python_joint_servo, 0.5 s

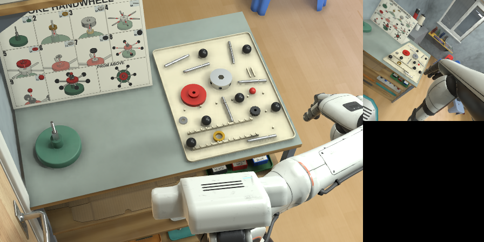R joints 74 -25 127 14 83 -109, 276 -265 1153, 0 0 -100, 100 0 0, 136, tips 21 -15 175, 30 148 177, 6 149 178, -18 150 173, -40 147 146. Torso joints 540. Base. Camera -290 312 2333, 51 -19 -84, -30 -95 3
arm.servo_j([1.291, -0.428, 2.225, 0.246, 1.449, -1.902])
arm.gripper.move(0.136)
arm.move_thumb(0.021, -0.015, 0.175)
arm.move_index(0.030, 0.148, 0.177)
arm.move_middle(0.006, 0.149, 0.178)
arm.move_ring(-0.018, 0.150, 0.173)
arm.move_little(-0.040, 0.147, 0.146)
torso.move(0.540)
base.move(0.000, 0.000, 0.000)

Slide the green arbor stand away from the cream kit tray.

arm.servo_j([1.294, -0.429, 2.226, 0.246, 1.452, -1.905])
base.move(0.062, -0.032, 0.000)
